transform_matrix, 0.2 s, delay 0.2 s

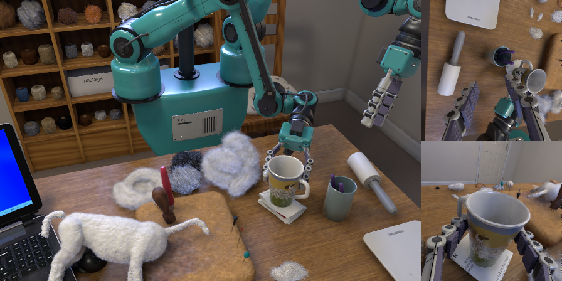R 532 101 91, 76 -59 -28, -62 -79 0, 74. L 551 303 240, 13 -33 -93, 35 -87 36, 46. Camera 1139 -282 704, -77 25 -58, 30 95 0
right matrix: 0.223 -0.616 0.755 0.532 -0.173 -0.788 -0.591 0.101 0.959 0.001 -0.282 0.091; gripper: 0.074
left matrix: 0.927 0.351 0.134 0.551 0.375 -0.866 -0.331 0.303 0.000 0.357 -0.934 0.240; gripper: 0.046

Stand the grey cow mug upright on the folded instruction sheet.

right matrix: 0.224 -0.617 0.754 0.533 -0.174 -0.787 -0.592 0.097 0.959 0.001 -0.284 0.074; gripper: 0.064
left matrix: 0.927 0.351 0.133 0.551 0.375 -0.866 -0.330 0.303 0.000 0.356 -0.934 0.240
